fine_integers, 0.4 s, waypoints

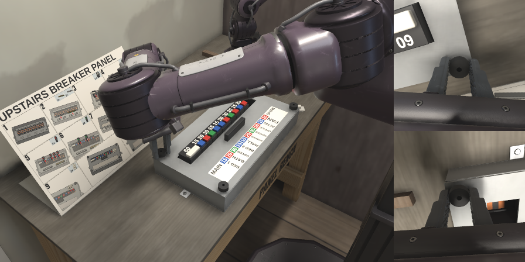R 471 -219 905, 0 0 -100, -100 7 0, 26. L 470 196 905, 0 0 -100, 36 93 0, 26. Base. Camera -24 693 1572, 45 -61 -65, -81 -59 -1
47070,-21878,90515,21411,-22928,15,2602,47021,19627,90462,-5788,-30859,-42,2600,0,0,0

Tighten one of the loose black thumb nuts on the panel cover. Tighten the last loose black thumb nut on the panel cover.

46875,-22043,90430,8303,-30266,101,0,47021,19695,90378,-19502,-24615,-37,0,-3,-1,-2
